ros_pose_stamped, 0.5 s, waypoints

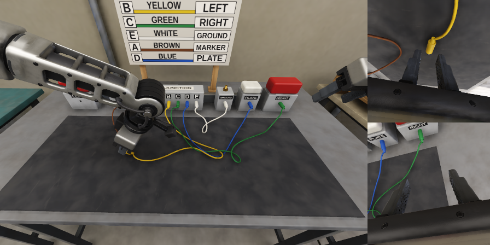R 449 -384 172, 50 -1 -86, -2 -100 0, 66. L 397 170 38, 11 49 -87, -97 23 1, 26. Base. Head 0 43. Camera 123 0 386, 73 0 -68, 0 -100 0
right_pose: {position: {x: 0.4489, y: -0.3839, z: 0.1722}, orientation: {x: 0.965, y: -0.012, z: 0.261, w: 0.004}}
right_gripper: {position: 0.0655}
left_pose: {position: {x: 0.3969, y: 0.1701, z: 0.0377}, orientation: {x: -0.599, y: 0.757, z: 0.163, w: 0.201}}
left_gripper: {position: 0.0262}
base: {forward: 0.0000, left: 0.0000, turn_left: 0.000}
head: {pan: 0.001, tilt: 0.749}

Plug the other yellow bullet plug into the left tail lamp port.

right_pose: {position: {x: 0.4490, y: -0.3839, z: 0.1721}, orientation: {x: 0.965, y: -0.012, z: 0.261, w: 0.004}}
left_pose: {position: {x: 0.3968, y: 0.1716, z: 0.0164}, orientation: {x: -0.606, y: 0.752, z: 0.165, w: 0.199}}
